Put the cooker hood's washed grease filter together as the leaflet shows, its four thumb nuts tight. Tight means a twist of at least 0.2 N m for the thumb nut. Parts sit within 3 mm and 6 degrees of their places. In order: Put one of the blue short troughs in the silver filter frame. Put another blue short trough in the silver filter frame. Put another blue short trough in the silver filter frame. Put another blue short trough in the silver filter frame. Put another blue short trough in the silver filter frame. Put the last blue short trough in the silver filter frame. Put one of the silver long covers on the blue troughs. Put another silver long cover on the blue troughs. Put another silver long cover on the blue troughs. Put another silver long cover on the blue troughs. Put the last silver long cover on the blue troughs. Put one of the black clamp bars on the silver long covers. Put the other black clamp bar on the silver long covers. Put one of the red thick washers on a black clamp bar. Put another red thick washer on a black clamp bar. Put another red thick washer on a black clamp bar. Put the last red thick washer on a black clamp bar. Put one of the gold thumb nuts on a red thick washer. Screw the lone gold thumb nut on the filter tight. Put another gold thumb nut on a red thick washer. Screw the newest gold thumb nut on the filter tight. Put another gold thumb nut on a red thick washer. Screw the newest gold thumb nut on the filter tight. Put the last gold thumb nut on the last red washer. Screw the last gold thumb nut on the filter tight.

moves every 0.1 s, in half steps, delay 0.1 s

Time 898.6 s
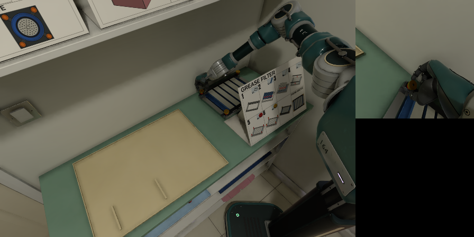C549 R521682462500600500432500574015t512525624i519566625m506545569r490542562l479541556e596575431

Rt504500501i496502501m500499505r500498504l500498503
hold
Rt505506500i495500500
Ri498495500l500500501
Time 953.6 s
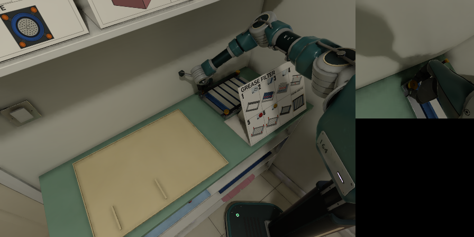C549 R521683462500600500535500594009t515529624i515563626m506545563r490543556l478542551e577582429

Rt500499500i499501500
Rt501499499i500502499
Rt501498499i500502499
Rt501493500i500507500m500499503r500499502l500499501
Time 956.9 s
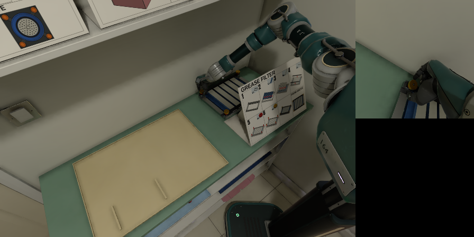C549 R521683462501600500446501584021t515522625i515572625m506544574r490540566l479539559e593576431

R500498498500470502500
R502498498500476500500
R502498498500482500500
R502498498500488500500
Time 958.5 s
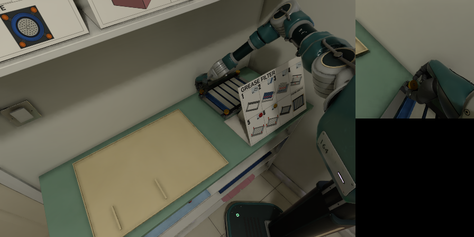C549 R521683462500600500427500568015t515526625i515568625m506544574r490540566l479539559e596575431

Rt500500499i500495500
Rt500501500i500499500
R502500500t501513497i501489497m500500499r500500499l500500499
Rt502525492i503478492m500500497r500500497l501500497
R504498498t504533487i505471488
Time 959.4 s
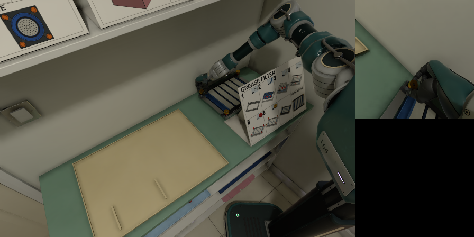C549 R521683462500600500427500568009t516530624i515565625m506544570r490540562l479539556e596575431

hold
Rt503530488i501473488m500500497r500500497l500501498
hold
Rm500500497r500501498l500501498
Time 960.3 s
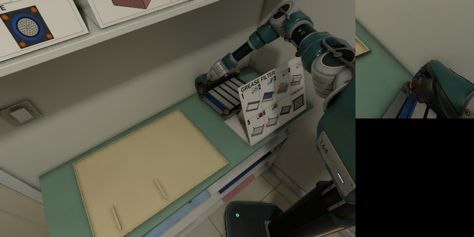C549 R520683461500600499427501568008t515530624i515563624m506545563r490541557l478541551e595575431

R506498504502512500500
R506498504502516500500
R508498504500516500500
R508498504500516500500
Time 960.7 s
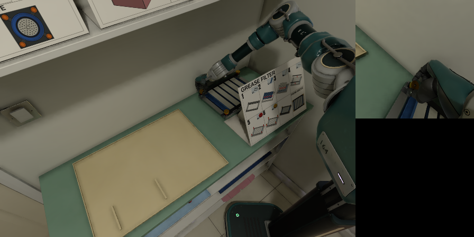C549 R520683461500600500432500573008t514530624i515563624m506545563r490542556l478541551e595575431

R508498504502516500500
R508496506502516498500t506530487i505474489r500501499
R508496506502516498500
R508498506502516500500
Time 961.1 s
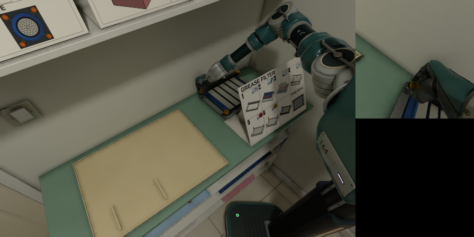C549 R520683461500600499440500580007t513531624i516561624m506545562r490542556l478541551e594576431

R508496504502516500500
R510496504500518498500
R510498504500518498500
R510498504502516498500
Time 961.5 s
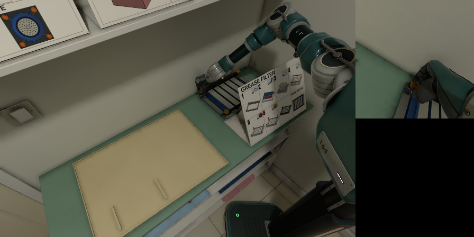C549 R520683462500600499449501586006t512532623i516561624m506545562r490543556l478541551e593576431

R510498502502516500500t509529488
R512498504502516500500
R512498504500516498500
R512498502500512498500
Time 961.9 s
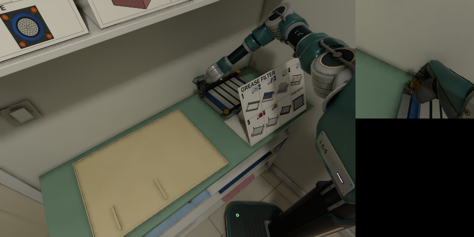C549 R520683462499600500457500590006t513532624i516561624m506545562r490543556l478541551e592577431

hold
R512498502
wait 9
Rt509529488i504476490
hold
hold
hold
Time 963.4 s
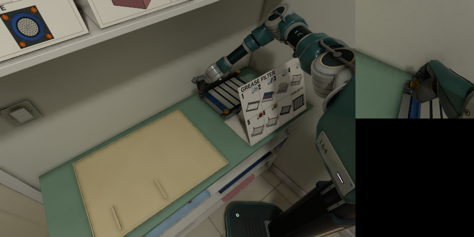C549 R520683462499600499460500592005t515533624i517562625m506545562r490543556l478541551e591577431

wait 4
R508498502502506498500
R504498502502510498500
R502498500500512498500
R502498498500512500500
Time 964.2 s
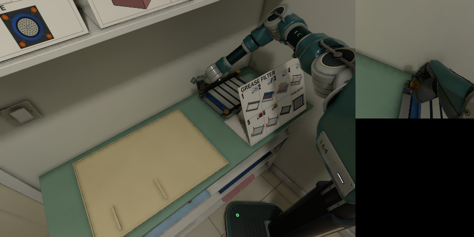C549 R520683462500600500463500593005t515533624i517561625m506545562r490543556l478541551e591577431

R502498500500514500500
R504498500500516500500
R508500500500516498500t503523490i504475489
R512498496500516498500t496510495
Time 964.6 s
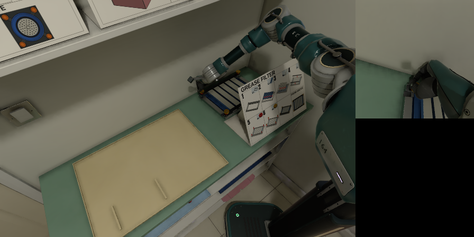C549 R518683462499600500472500596000t523550618i517554622m506545562r490543556l478541551e589578431

R512498494502516498500i504480490
R512498494502516498500t496512494i504480490
R512500496500514498500t496513494i504480490
R510500498500514500500
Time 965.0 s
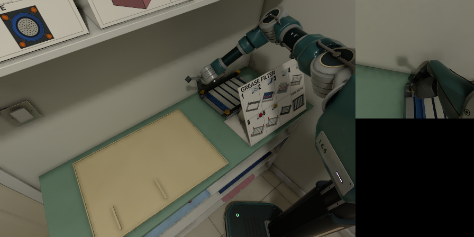C549 R519683462500600500483500598000t522550618i517552622m506545562r490543556l478541551e587579431

R510500498500514500500i504479490
R512500498500516498500t496514493i504478489
R512500496500516498500
R512500496500516498500t496515492i504478488
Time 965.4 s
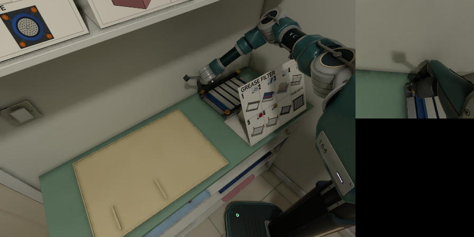C549 R519683462500600500493500600000t523550619i517552623m506545562r490543556l478541551e585580431

R512500496500514498500
R512500496500514498500t492492505i499502502m500499512r500497510l500498509
R512500496500516498500
R512502496500516498500i499501502
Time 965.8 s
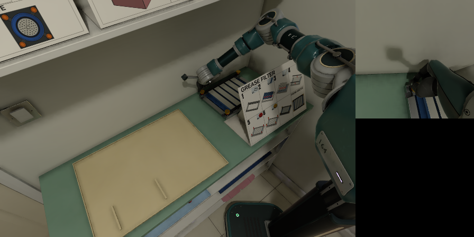C549 R519682462499600500503500600000t522550621i517554625m507543569r490540561l478540556e584580431

R512504498500516498500t493494503i500497501
R512504496500516498500t495499500i500496499
R512504496500514498500t496512495i502485493m500500498r500501498l501500498
R514504496500514498500t498522489i505475487m500500497r500500497
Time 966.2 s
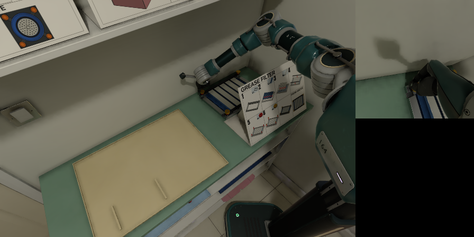C549 R518682462499600500514500599000t520547623i517552625m506544574r490540566l478539560e581581430

R514502496500516498500t499526486i506471484m500500497l501500497
R514502496500516498500m500500497r500500497l501500497
R512502494500516498500i506473485m500500497r500500497
R512502494500516498500m500500497r500500497l500500498
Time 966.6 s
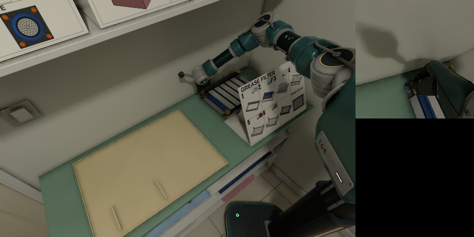C549 R518682462499600500524500597000t523550622i517550624m506544570r490540562l479539556e580582430

R504496498500496500500m500500497r500500497l500500498
Rm500500497l500500498
R504498498m500500497r500501497l500501498
Rt496523487m500500497l500501498
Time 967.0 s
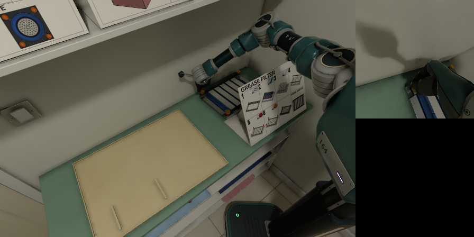C549 R518682462499600500524500597000t523550622i517549624m507544567r490540559l479539554e579582430

Rm500500497l500501498
Rm500501498r499501499
Rl500501499
Rm500501499r500502499
hold
Rr500502499
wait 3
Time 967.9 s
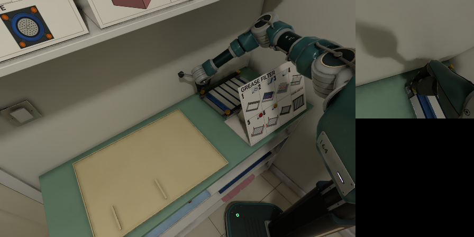C549 R518682462499600500524500597000t523549622i517549624m507545563r490543556l478542551e579583430

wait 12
R504494496
R504488496
R504480498
R506476496
R506482496
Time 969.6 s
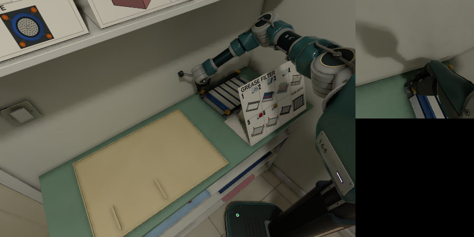C549 R518681462499600500524500597000t523550622i517549624m507545563r490543556l478542551e580582430

hold
hold
hold
hold
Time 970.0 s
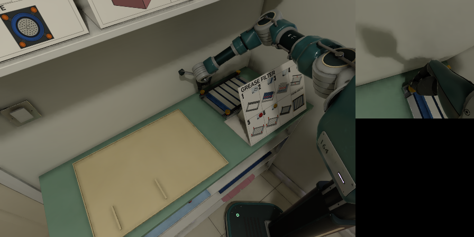C549 R519679462499600500524500597000t523550622i517549624m507545563r490543556l478542551e581581430

hold
R500496498
hold
hold
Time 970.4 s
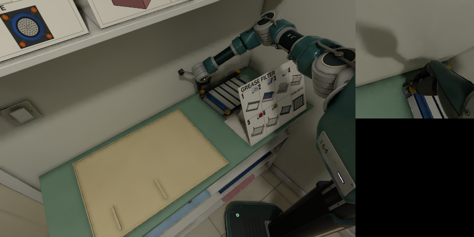C549 R519679462499600500524500597000t523550622i517549624m507545563r490543556l478542551e581581430

hold
R502498498500494500500t496519490i504479488m500500501r500500501
R502494498500486500500t494500498i501496497m500500502r500498504l500499501
R506492498500478500500t492478502i499517501m500499506r500498507l501498506
R508492496500472500500t493475502i498524501m500499510r500498508l500498505
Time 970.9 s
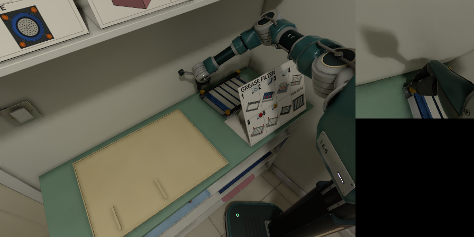C549 R518678462499600500519500598000t523549622i517550624m507545564r490543557l478541551e582581430

R508494496500468500500t494474502
R506494498500466500500r500499503l500500502
R506492498500468500500r500500502
R508492496500470500500m500500501l501500502
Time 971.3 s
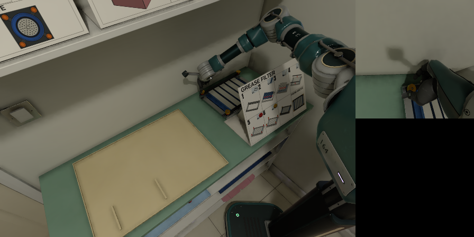C549 R520677462500600500497500600022t515522624i515573625m507544573r490540565l478539557e587578431

R506494498500476500500r500500501
R504496496500484500500l500500502
hold
Rl500500501
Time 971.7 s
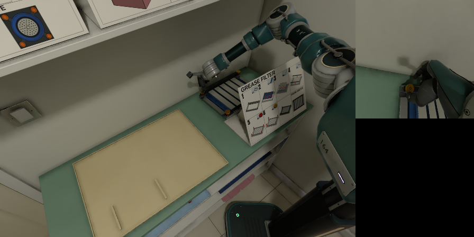C549 R520676462500600500479500598025t515519624i515574625m507544574r490540566l479539559e592576431

hold
hold
R506504498500486502500t500502500i500497500
R510510498500472502500t500511498i501489498m500500498r500500498l500500498
R512516500500470500500t500502500i500497500m499500500r500500499l501500500
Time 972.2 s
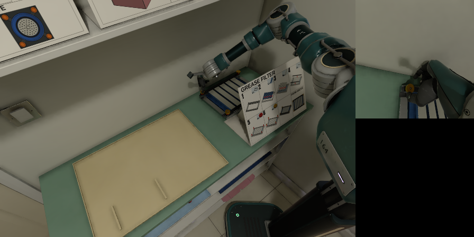C549 R520677462500600500475500597024t515520624i515574625m507544574r490540566l479539560e592576431

R510518500500476500500t501511498i501490498m500500498r500500498l500500499
R506518498500486500500t500495501i500505501m500500501r500500501l500500501
R504516498
R502512496i499507501
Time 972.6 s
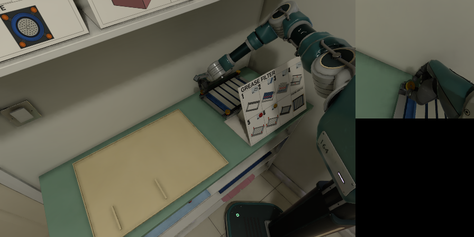C549 R522680462500600500458500591012t516528623i516565624m506544573r490540565l479539559e594575431

R502508498
R502504498
R502502496
hold
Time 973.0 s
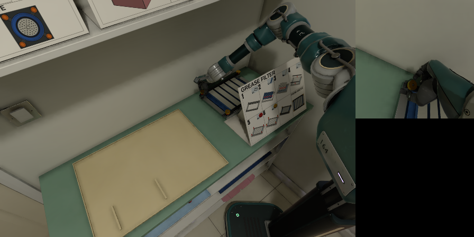C549 R522683462500600500458500591022t515521624i515572625m506544574r490540566l479539560e593576431

hold
hold
Rt500505500i500496500
hold
Ri500496500
